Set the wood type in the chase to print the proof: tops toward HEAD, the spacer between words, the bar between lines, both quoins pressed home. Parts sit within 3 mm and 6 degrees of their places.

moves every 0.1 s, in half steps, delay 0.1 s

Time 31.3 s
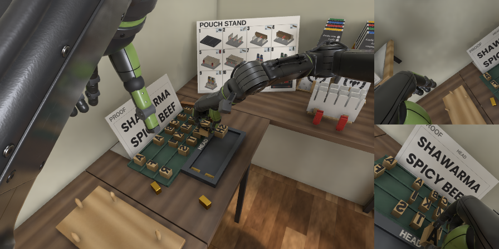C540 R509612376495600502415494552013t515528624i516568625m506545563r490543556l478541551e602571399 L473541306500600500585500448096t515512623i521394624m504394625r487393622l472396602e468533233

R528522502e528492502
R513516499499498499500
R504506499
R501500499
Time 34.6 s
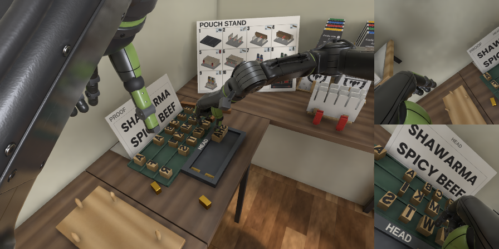C540 R506614383496600502416496554026t515518625i515575625m507544574r490540566l479539559e601571399 L473541306500600500585500448096t515512623i521394624m504394625r487393622l472396602e468533233

R469512514501498501500
R483516507501496501500
R494512502
hold
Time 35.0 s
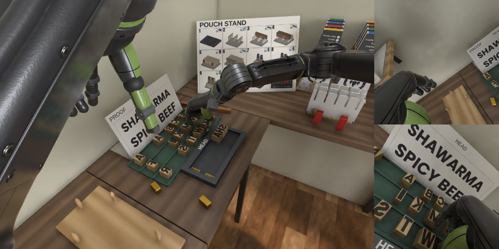C540 R500617386496600502414496552026t515518625i515575625m507544574r490540566l479539559e596573398 L473541306500600500585500448096t515512623i521394624m504394625r487393622l472396602e468533233

hold
hold
hold
R500508497t500501500
R500516497t500506499i501495499r500500499
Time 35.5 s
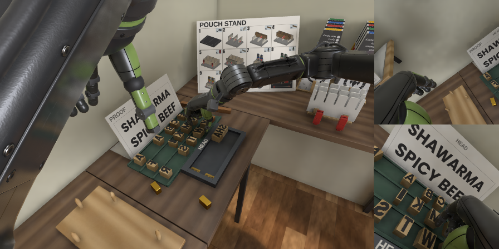C540 R500618386496600502415495552026t515518625i515575625m507544574r490540566l479539559e596573398 L473541306500600500585500448096t515512623i521394624m504394625r487393622l472396602e468533233

R500518497t500504500i501496500r499500500
R501514499t500506499i501495499r500500499e497500500
R501506499t500500501i500500501r500500501
Rt500505499i500496499r500500499l500500499
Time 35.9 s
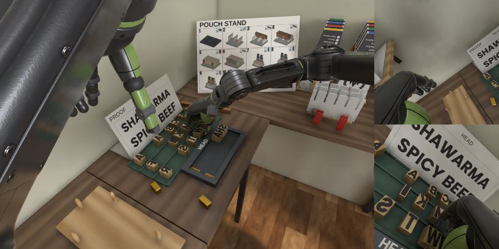C540 R499622386496600502415495552018t515524624i516570625m507544574r490540566l479539559e596574398 L473541306500600500585500448096t515512623i521394624m504394625r487393622l472396602e468533233

Rt500499500i500502500r500500501l501500500
Rt500499500i500501500
Rl500500501
hold
Rt500499500
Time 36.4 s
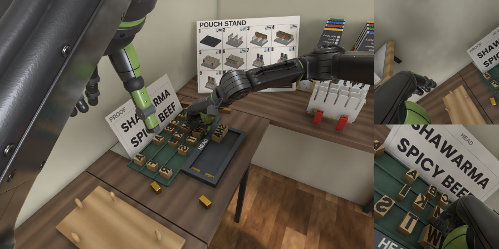C540 R499621386496600502415495552020t515523624i516572625m507544574r490540567l478539560e596574398 L473541306500600500585500448096t515512623i521394624m504394625r487393622l472396602e468533233

R500498497
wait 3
Rt500505500i499497500
hold
Ri500496500
Rt500504500i500496500
